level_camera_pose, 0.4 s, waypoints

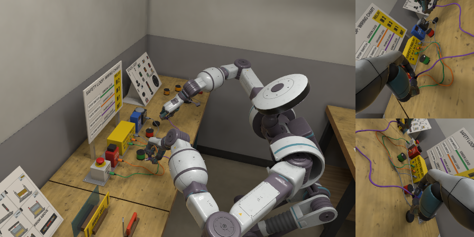R -2 926 1476, -31 91 26, -76 -8 -64, 1, tips 24 42 133, 27 72 135, 9 56 78. L -66 925 1076, -36 93 -10, 53 12 -84, 0, tips 24 -43 133, 27 -73 135, 9 -56 78. Base. Camera 1838, 4 53 85, 100 -8 0
R500732619469591526424492436001t500500500i500500500m500500500 L484731519464593490553512416000t500500500i500500500m500500500 B500500500

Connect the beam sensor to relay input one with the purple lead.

R484734616460591508452487413000t502509496i502491495 L473732540463592514512519403000t502490496i501509496
